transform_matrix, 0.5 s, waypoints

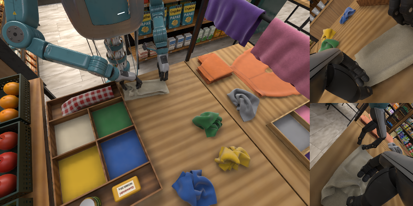R 417 -19 784, 2 9 -100, 17 98 9, 46, tips 15 16 124, 21 77 125, 4 77 125. L 409 167 772, 0 0 -100, -100 9 0, 10, tips 15 -31 124, 21 -56 126, 5 -56 126. Base. Camera 891 -125 1379, -47 25 -85, 42 91 4
right matrix: -0.985 0.172 0.017 0.417 0.173 0.981 0.087 -0.019 -0.002 0.088 -0.996 0.784; gripper: 0.046; thumb: 0.015 0.016 0.124; index: 0.021 0.077 0.125; middle: 0.004 0.077 0.125
left matrix: -0.089 -0.996 -0.001 0.409 -0.996 0.089 -0.001 0.167 0.002 0.001 -1.000 0.772; gripper: 0.010; thumb: 0.015 -0.031 0.124; index: 0.021 -0.056 0.126; middle: 0.005 -0.056 0.126
base: 0.000 0.000 0.000

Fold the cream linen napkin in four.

right matrix: -0.986 0.168 0.019 0.417 0.169 0.982 0.088 -0.019 -0.004 0.090 -0.996 0.785; gripper: 0.047
left matrix: -0.091 -0.996 0.002 0.410 -0.996 0.091 -0.003 0.168 0.002 -0.003 -1.000 0.768; gripper: 0.000; thumb: 0.016 -0.045 0.121; index: 0.020 -0.047 0.123; middle: 0.005 -0.051 0.124
